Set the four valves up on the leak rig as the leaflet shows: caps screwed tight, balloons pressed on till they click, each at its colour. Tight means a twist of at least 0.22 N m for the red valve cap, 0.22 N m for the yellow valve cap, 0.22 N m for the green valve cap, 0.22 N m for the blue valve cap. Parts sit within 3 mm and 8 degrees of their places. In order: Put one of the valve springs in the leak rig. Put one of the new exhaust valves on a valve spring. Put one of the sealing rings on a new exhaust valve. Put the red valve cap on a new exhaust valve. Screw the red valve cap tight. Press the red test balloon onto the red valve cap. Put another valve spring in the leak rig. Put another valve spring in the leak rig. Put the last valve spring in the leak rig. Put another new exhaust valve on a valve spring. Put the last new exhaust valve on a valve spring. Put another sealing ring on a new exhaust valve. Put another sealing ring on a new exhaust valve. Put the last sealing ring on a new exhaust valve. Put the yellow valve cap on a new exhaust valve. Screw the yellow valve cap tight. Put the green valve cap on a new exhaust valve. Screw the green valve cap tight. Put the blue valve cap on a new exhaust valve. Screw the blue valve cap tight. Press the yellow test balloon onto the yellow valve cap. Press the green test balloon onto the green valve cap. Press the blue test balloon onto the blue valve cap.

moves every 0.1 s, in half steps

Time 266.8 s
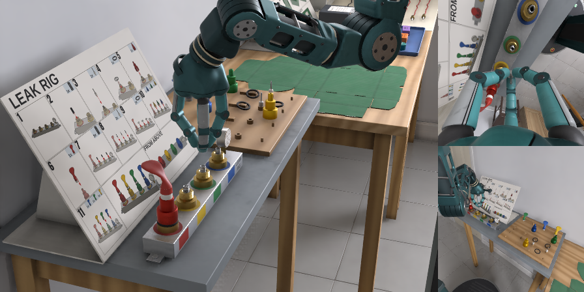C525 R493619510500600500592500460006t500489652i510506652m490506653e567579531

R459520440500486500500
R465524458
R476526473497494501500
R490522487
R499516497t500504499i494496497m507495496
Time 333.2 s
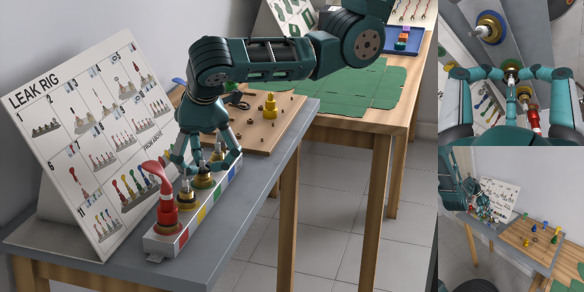C525 R493637521500600500527500404029t500477636i520511637m480511637e559577529

hold
R500500500
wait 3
R500502500
R501506498
R501508498
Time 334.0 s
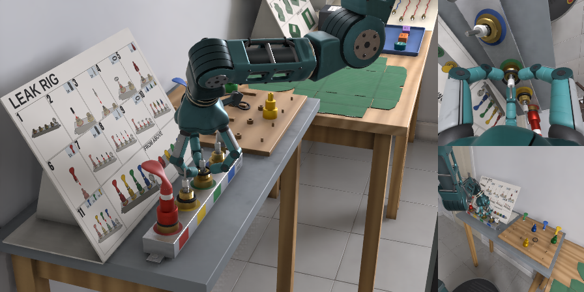C525 R493638521500600500527500404029t500477636i520511637m480511637e559577529

R501510498
R500512500
R500516500i495496497m506495496
R498514499
R500510500
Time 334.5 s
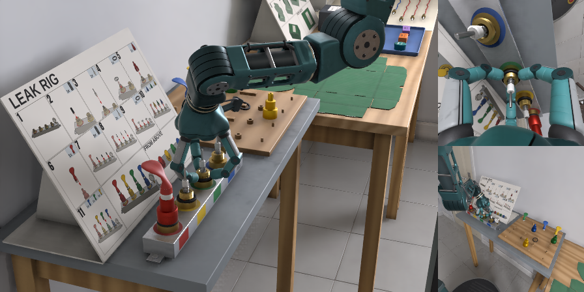C525 R494641521500600500527500404029t500477636i520511637m480511637e559577529

R500506500
R500504500i495496497m506495496
Ri495496497m506495496
Ri495496497m506495496
Ri495496497m506495496
Ri496497498m504496498
Rt500501499i499499499m502499499
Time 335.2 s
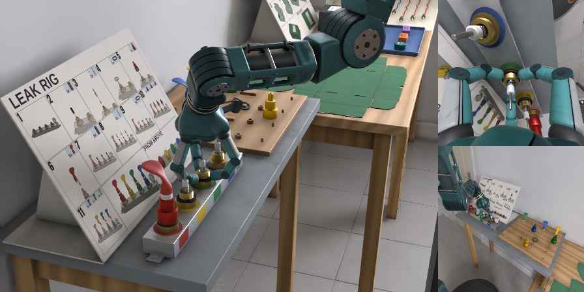C525 R494641521500600500527500404029t500477636i520511637m480511637e559577529

Rt500499500i501500500m499500500
Rt500498500i501501500m499501500
Rt500497500i502501500m498501500
Rt500497500i503502500m497502500
Rt500495500i505503500m494503500
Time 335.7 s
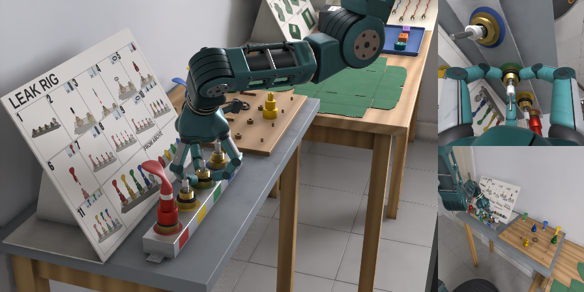C525 R494642521500600500527500404035t500474636i522513637m478513637e559577529

hold
Rm497502500
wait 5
R500498500
R500490500
R500478500
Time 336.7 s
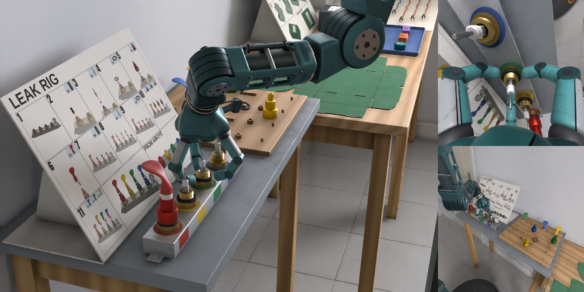C525 R493641521500600500527500404043t500470636i525515637m474515637e559577529

R500466500
R500456500
R500452500
R500450500
R500450500
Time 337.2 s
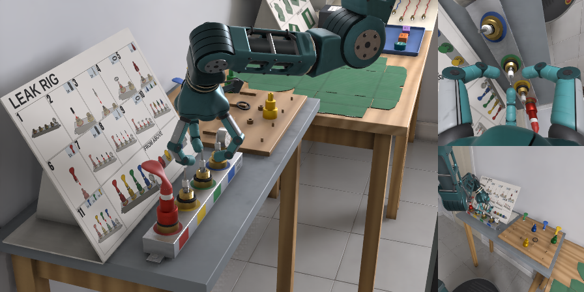C525 R494630521500600500527500404043t500470636i525515637m474515637e559577529

R500452500
R500462500
R500474500
R500488500
hold
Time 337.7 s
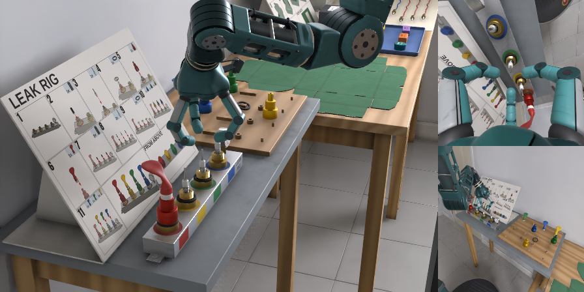C525 R494622521500600500527500404043t500470636i525515637m474515637e558577528

hold
R507498514500502500500t500501500i499500500m501499500
R518496529500506500500
R530496549500510500500
R535496562500514500500
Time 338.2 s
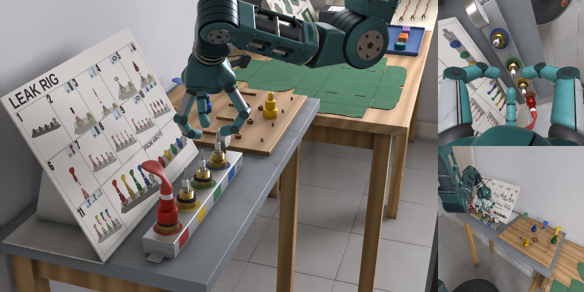C525 R498621527500600500522500403041t500471636i525514637m475514637e561578531

R535498574501522498500
R527500582501530498500
R523504587500534500500
R523504587500536500500
R524504585502534501500
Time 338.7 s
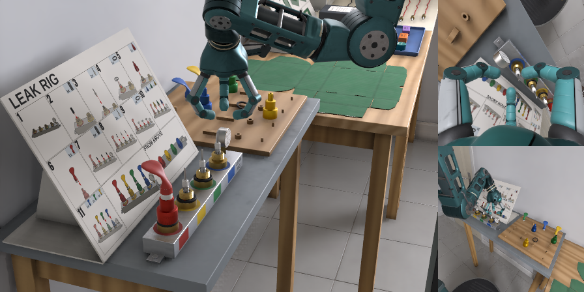C525 R504621549500600499495499400041t500471636i525514637m475514637e567580537

R522504584503534499500
R523504587503534499500
R521504586502536501500
R521504586503534503500
R522504584507534505500
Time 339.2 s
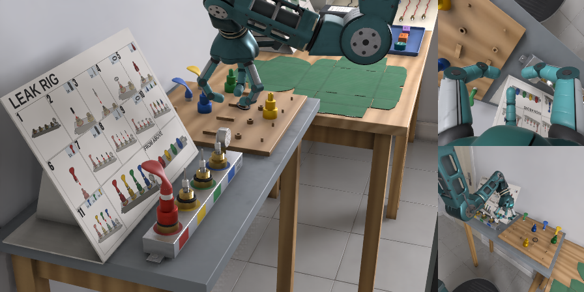C525 R510622571498600500465499406041t500471636i525514637m475514637e567580541

R523502587509534506500
R525502588508534507500
R523502587505534509500
R524504585505534509500
R522504584505534509500
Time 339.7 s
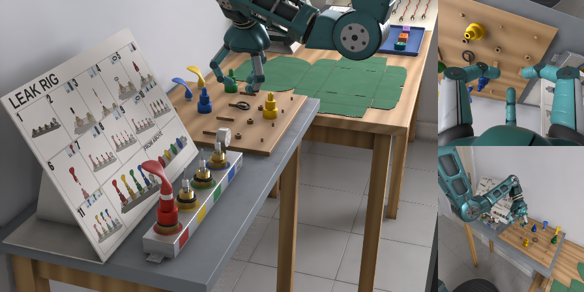C525 R515623591493600505441500419041t500471636i525514637m475514637e567579546

R523504583505536509500
R518508578505536509500
R516512571504534510500
R512520561504534510500
R511524554504534510500
